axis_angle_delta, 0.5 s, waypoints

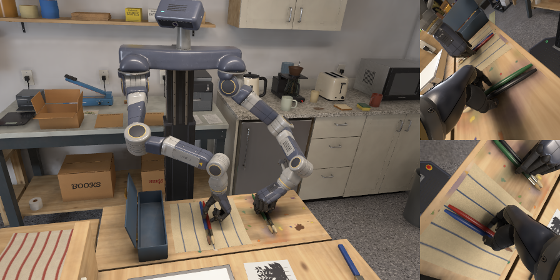R 486 43 26, -1 -55 -84, 2 84 -55, 11, tips 15 28 124, 15 66 125, 6 43 73, -10 41 65, -22 39 58. L 469 272 15, 0 0 -100, 1 100 0, 22, tips 15 -21 124, 15 -73 125, 6 -43 74, -10 -40 66, -22 -39 59. Base. Camera 1335 -173 777, -87 21 -44, 21 98 5

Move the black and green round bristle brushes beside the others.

right position: -0.1 0.0 1.7; rotation: 0.47 -0.53 -0.71 0.5; gripper: 1.1; thumb: 0.0 -0.1 0.0; index: 0.0 0.0 0.0; middle: 0.0 0.0 0.1; ring: 0.0 0.0 0.0; little: 0.1 0.0 0.1
left position: 0.1 -0.1 -0.1; rotation: 0.23 -0.41 -0.88 0.5; gripper: 2.2; thumb: 0.0 0.0 0.0; index: 0.0 0.0 0.0; middle: 0.0 0.0 0.0; ring: 0.0 0.0 0.0; little: 0.0 0.0 0.0
base: 0.1 0.0 0.0
